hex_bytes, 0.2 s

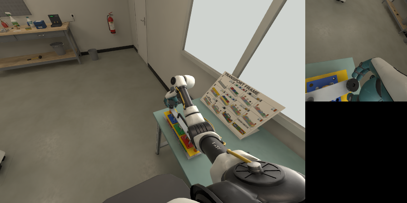R 135 606 562, 20 98 -9, -89 22 40, 37, tips 15 21 125, 24 72 125, 6 73 126, -10 40 66, -22 38 59. Base. Head -22 45. Camera 1558, 0 71 70, 100 0 0

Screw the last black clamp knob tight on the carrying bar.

80680B7FF7F96E931C9C3800800800800800800800800800800800800800800800800800800800800
